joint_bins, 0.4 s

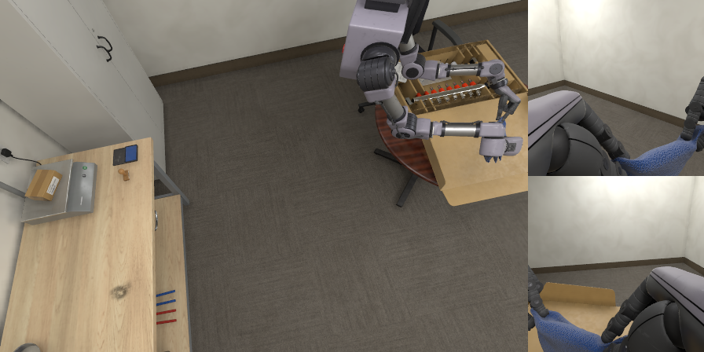R joints 27 -9 80 32 -63 2, 646 -54 255, 4 65 -76, 98 12 15, 0, tips 12 35 125, 21 50 125, 5 45 63, -12 43 56, -28 40 51. L joints 26 -7 82 34 -64 1, 642 65 256, 3 -65 -76, -98 13 -15, 0, tips 9 -38 126, 21 -54 127, 5 -44 67, -12 -41 59, -28 -39 54. Torso joints 719. Base. Camera -13 -1016 1386, -22 39 -89, 94 33 -9

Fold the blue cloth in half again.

128 128 128 128 128 128 0 128 128 128 128 128 128 128 128 128 128 128 128 128 128 128 128 128 128 128 128 128 0 128 128 128 128 128 128 128 128 128 128 128 128 128 128 128 128 118 61 76
